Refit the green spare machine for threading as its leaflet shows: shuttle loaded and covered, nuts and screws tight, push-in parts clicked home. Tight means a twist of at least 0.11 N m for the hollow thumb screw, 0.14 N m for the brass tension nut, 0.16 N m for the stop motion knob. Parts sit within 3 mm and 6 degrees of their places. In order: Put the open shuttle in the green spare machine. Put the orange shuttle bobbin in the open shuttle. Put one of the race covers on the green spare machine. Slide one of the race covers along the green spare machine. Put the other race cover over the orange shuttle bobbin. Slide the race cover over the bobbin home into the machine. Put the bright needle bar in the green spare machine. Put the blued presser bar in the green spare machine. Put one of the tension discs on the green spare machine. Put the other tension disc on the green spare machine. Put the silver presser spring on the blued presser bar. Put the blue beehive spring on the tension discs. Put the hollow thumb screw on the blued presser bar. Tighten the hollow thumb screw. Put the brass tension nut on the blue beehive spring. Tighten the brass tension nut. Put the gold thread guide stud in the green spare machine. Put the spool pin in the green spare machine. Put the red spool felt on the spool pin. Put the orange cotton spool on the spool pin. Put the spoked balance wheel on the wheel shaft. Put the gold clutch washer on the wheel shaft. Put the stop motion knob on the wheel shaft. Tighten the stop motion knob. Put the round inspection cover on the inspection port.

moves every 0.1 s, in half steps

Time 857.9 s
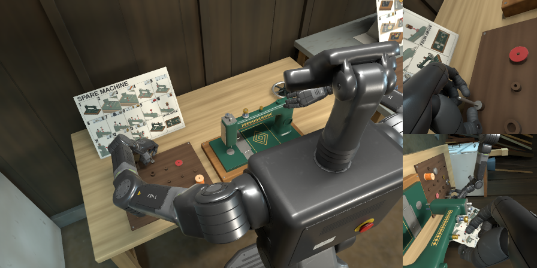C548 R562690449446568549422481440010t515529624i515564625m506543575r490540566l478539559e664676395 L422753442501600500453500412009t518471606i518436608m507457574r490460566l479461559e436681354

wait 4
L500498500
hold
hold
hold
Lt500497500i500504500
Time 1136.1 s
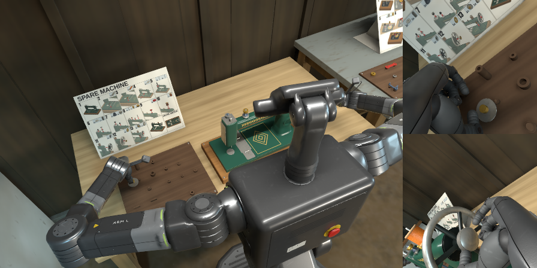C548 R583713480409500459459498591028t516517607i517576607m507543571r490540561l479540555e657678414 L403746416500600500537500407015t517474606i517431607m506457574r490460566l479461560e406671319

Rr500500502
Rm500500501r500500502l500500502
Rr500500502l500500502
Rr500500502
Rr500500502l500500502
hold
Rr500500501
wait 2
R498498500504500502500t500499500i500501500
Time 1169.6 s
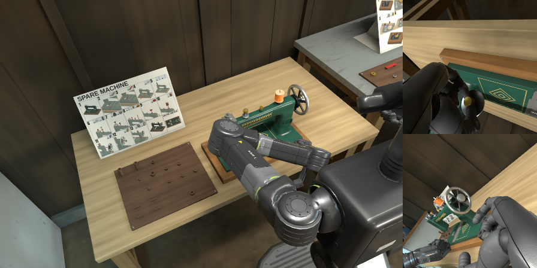C548 R653711447409500458458500591032t515515609i516579609m507543574r490541566l478540559e718658396 L561729434441523577436428472003t517467607i518442607m506455563r490457556l478458550e501674398

L521502519
L506500508502504502500
hold
hold
hold
hold
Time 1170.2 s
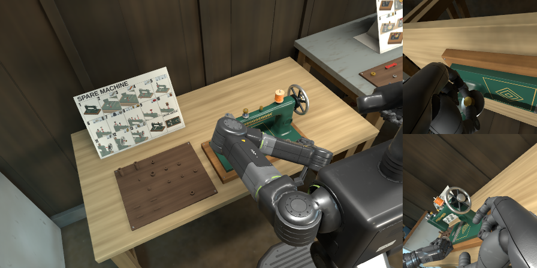C548 R653711447409500458458500591032t515515609i516579609m507543574r490541566l478540559e718658396 L563730436443520580437427473003t517467607i518442607m506455563r490457556l478458550e503674399

L513500511502506506500
L527502525507512512500
L536502532509514514500
L536502534509514514500
L534502534507514514500e535508512
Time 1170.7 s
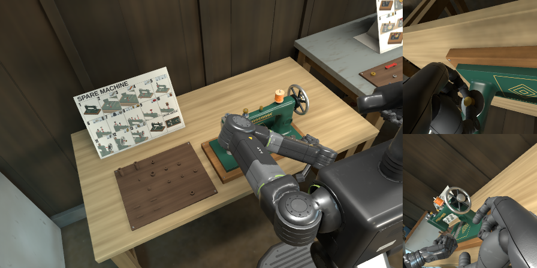C548 R653711447409500458458500591032t515515609i516579609m507543574r490541566l478540559e718658396 L570730442449511585442423475003t517467607i518442607m506455563r490457556l478458550e510674402

L532504534507514514500t501493496e526522505
L528504529507512512500e516532499
L521500525507512510500e510532497
L515502517504508508500e506528498
L511500513502506506500e506520498
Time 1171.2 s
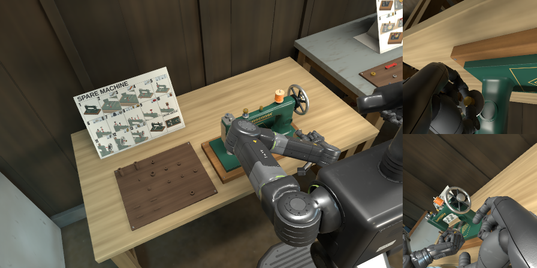C548 R653712447409500458458500591032t515515609i516579609m507543574r490541566l478540559e718658396 L577731449457502590448418476003t517466606i518442607m506455563r490457556l478458550e514681402

L506498506502504502500e504510498
hold
L498498498
hold
L498498500
hold
L498498502
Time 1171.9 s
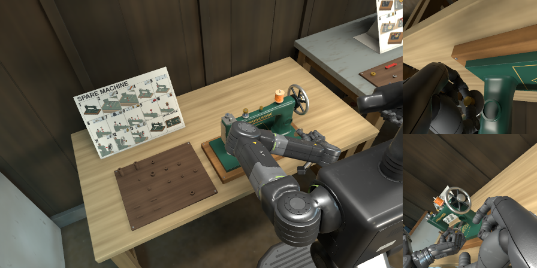C548 R653711447409500458458500591032t515515609i516579609m507543574r490541566l478540559e718658396 L578731450458500591448418476003t517466606i518442607m506455563r490457556l478458550e514682402

L496498504
L492498508
L489500515
L487500519
L487500523
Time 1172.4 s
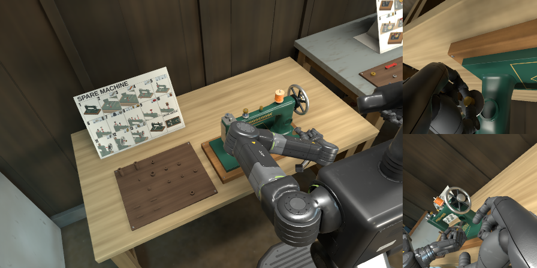C548 R653711447409500458458500591032t515515609i516579609m507543574r490541566l478540559e718658396 L576731453458500591448418476003t517466606i518442607m506455563r490457556l478458550e513681402

L487498525
L485498525
L487498521
L489500519
L491500515
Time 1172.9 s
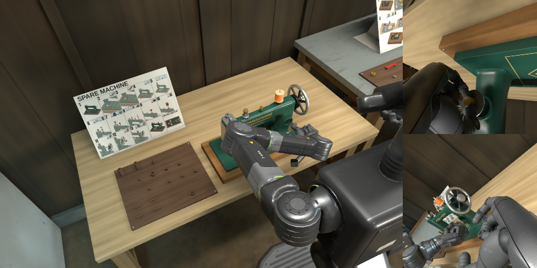C548 R653711447409500458458500591032t515515609i516579609m507543574r490541566l478540559e718658396 L573731459458500591448418476003t517466606i518442607m506455563r490457556l478458550e511680401

L493498510
L494498506
hold
hold
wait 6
L498496502
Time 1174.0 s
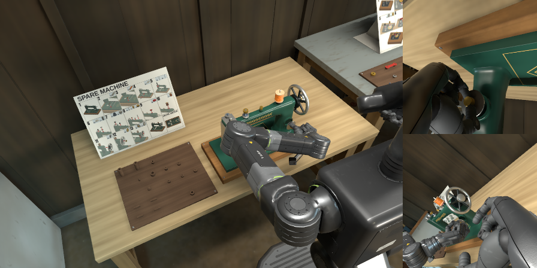C548 R653711447409500458458500591032t515515609i516579609m507543574r490541566l478540559e718658396 L573731461458500591448418476003t517466606i518442607m506455563r490457556l478458550e511680401

L496494506
L496496508
L496498506
L496498504
hold
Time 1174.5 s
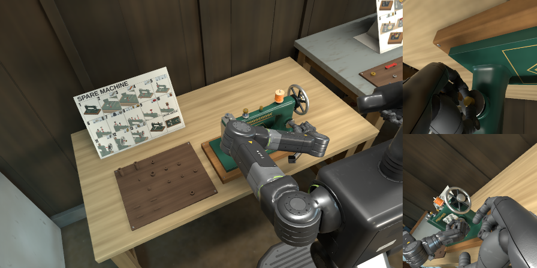C548 R653711447409500458458500591032t515515609i516579609m507543574r490541566l478540559e718658396 L572731463458500591448418476003t517466606i518442607m506455563r490457556l478458550e510680401

L496498502
L496498502
L496498504
L498498504
L498498504
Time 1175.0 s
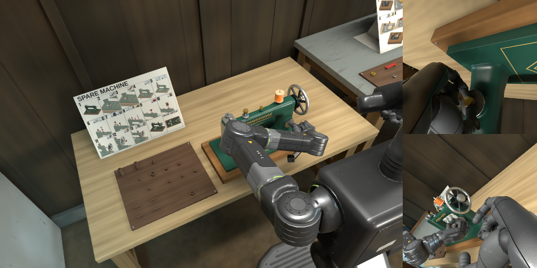C548 R653711447409500458458500591032t515515609i516579609m507543574r490541566l478540559e718658396 L571731464458500591448418476003t517466606i518442607m506455563r490457556l478458550e510680401

L498498502
hold
L496498502
hold
L496498504
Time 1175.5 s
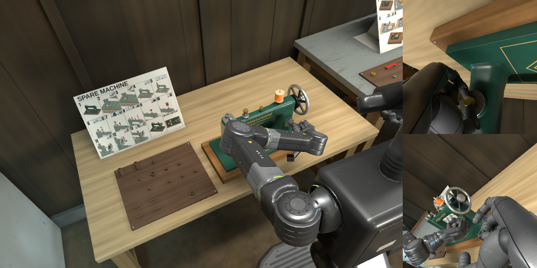C548 R653711447409500458458500591032t515515609i516579609m507543574r490541566l478540559e718658396 L571731464458500591448418476002t517466606i518442607m506455563r490457556l478458550e510679401

L496498504
L498498500
hold
hold
hold
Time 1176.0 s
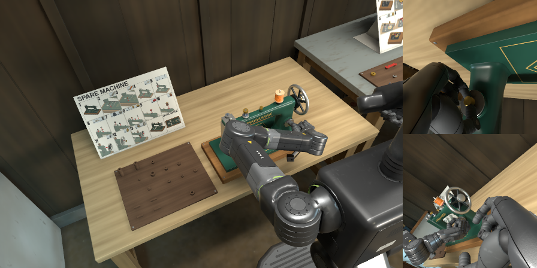C548 R653711447409500458458500591032t515515609i516579609m507543574r490541566l478540559e718658396 L571731465458500591448418476002t517466606i518442607m506455563r490457556l478458550e510680401

hold
hold
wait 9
Lt501494498
hold
hold
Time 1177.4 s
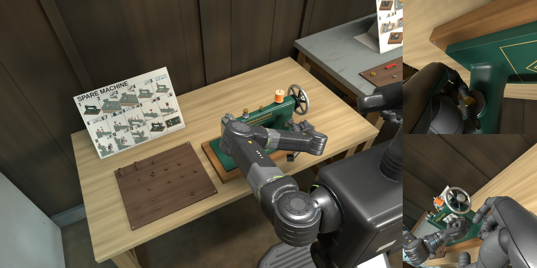C548 R653711447409500458458500591032t515515609i516579609m507543574r490541566l478540559e718658396 L571731465458500591448418476003t518466606i518442607m506455563r490457556l478458550e510680401

hold
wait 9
L496500502
hold
hold
L498498500
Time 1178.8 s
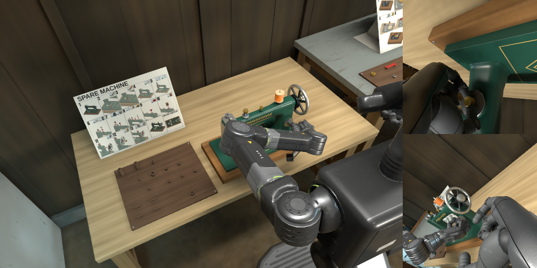C548 R653711447409500458458500591032t515515609i516579609m507543574r490541566l478540559e718658396 L571731465458500591448418476003t518467606i518442607m506455563r490457556l478458550e510680401

L496498500
hold
L496498502
hold
L496498504
L496500504
L496500504
L494500504
L494500506
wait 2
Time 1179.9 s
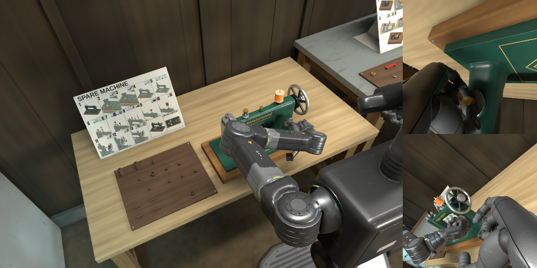C548 R653711447409500458458500591032t515515609i516579609m507543574r490541566l478540559e718658396 L571731465458500591448418476003t518466606i518442607m506455563r490457556l478458550e510679401

hold
hold
L494500504
L494500502
L496500502
hold
L496500500
hold
L498498498
hold
hold
L498500498
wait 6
L498498496
hold
hold
L500498496
hold
L500500494
Lt500493497
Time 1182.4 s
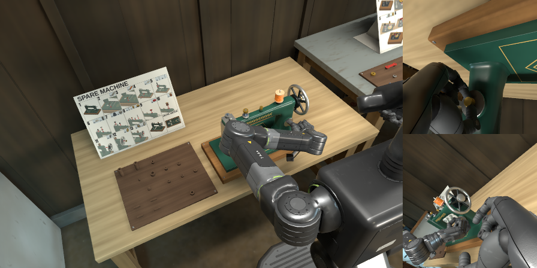C548 R653711447409500458458500591032t515515609i516579609m507543574r490541566l478540559e718658396 L571731465458500591448418476003t517467607i518442608m506455563r490457556l478458550e510680401

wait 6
L498498498t501496498i501504498
L498498500t501500500i500501500
L496500500t500501500i500499500
Lt500502500i500498500
Lt500503501
L498498500t500504501i500497500
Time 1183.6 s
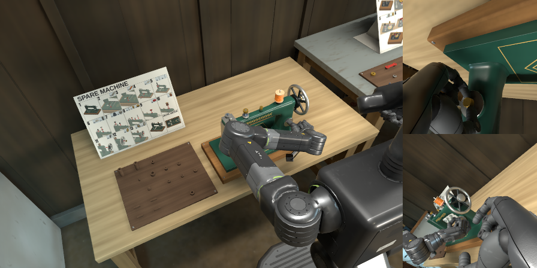C548 R653711447409500458458500591032t515515609i516579609m507543574r490541566l478540559e718658396 L571731465458500591448418476006t517469607i518440608m506455563r490457556l478458550e510680401

Lt500508500i499491499m500501504r500502504l501502502
Lt499512499i498489500m500500506l500502505
Lt500511499m500500506r500502507l500501504
Lt500509499m500500506l500501506
Lt501500500i499497500m500501505r500500504
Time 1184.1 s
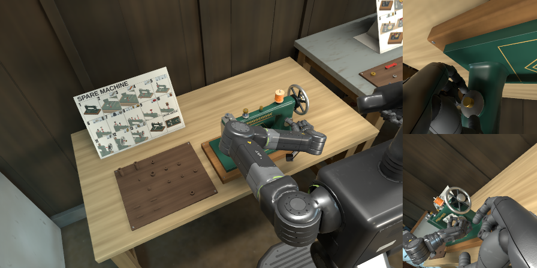C548 R653711447409500458458500591032t515515609i516579609m507543574r490541566l478540559e718658396 L571731465458500591448418476024t517482606i517429607m506455570r490459562l478460555e510680401

Lt500497500m500501504r500500502l501501504
L502498494i500498500r500500502
L505498488m500500501r500500502
L507498484t500499500
L505498484t500503500i500497500
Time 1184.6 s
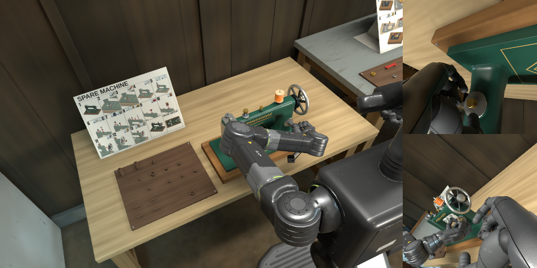C548 R653711447409500458458500591032t515515609i516579609m507543574r490541566l478540559e718658396 L572731463458500591448418476022t517479606i517427607m506456574r490459566l479461559e510680401

L505498484t499505501i499495500
L507498482
L509498475
L508498469t500501500
L510496461
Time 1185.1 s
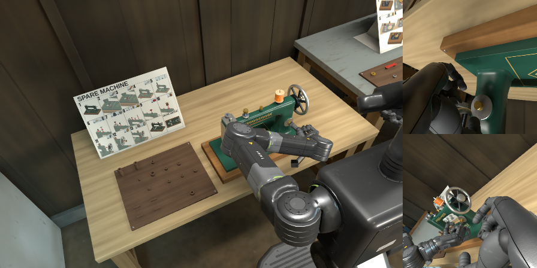C548 R653711447409500458458500591032t515515609i516579609m507543574r490541566l478540559e718658396 L574731457458500591448418476029t516484607i516422607m506456574r490459566l479461559e511681401

L510494455
L507490452e510500503
L499488452
L493484452
L487484453500498500500
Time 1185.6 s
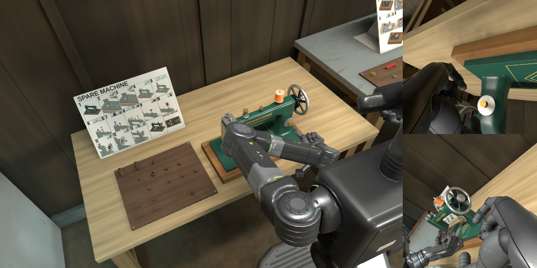C548 R653711447409500458458500591032t515515609i516579609m507543574r490541566l478540559e718658396 L575728445459500591448418477029t516484607i516422607m506456574r490459566l479461559e511681401

L483482455
L480482457
L480482463
L480484469
L485486475
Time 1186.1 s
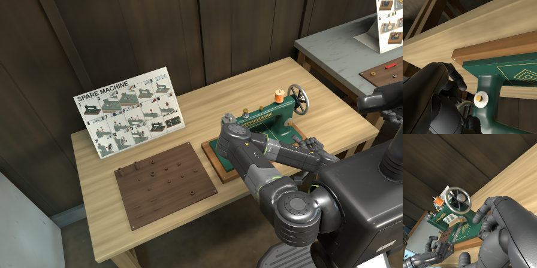C548 R653711447409500458458500591032t515515609i516579609m507543574r490541566l478540559e718658396 L570724435458501591448418476029t516484607i516422607m506456574r490459566l479461559e507681399

L487490481
L491494490
hold
hold
hold
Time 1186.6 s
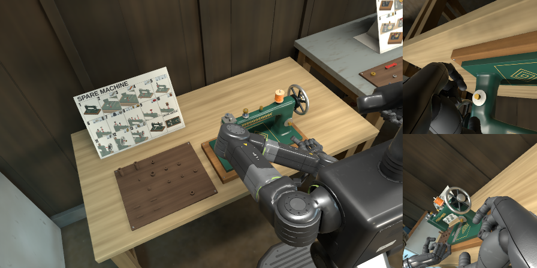C548 R653711447409500458458500591032t515515609i516579609m507543574r490541566l478540559e718658396 L569723433458500591448418476029t516484607i516422607m506456574r490459566l479461559e506680399

hold
hold
hold
hold
hold
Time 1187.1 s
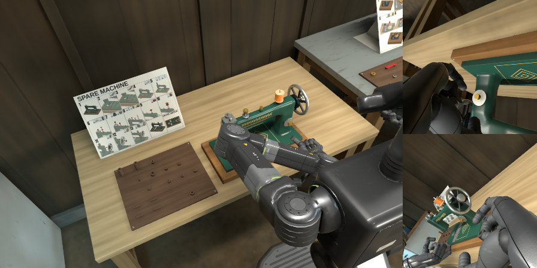C548 R653711447409500458458500591032t515515609i516579609m507543574r490541566l478540559e718658396 L569723433458500591448418476029t516484607i516422607m506456574r490459566l479461559e506680399

done
